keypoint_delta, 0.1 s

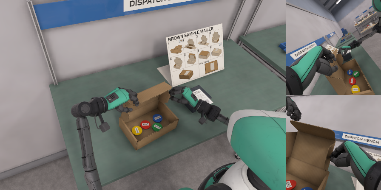R 185 799 716, -84 46 30, -30 -85 44, 0, tips 14 46 123, 20 52 126, 5 50 125, -12 51 122, -28 53 109. L 5 686 552, 50 81 31, -63 58 -51, 16, tips 15 -31 124, 21 -62 125, 4 -62 125, -12 -63 122, -28 -65 110. Base. Camera 1834, 5 74 67, 100 -7 0

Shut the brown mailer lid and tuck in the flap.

R500500500t503519491i500485494m500495497r500501500l500500500 L470504507514496494521483498t500502500i500498500m500498500r500498500l500498500 B500500500
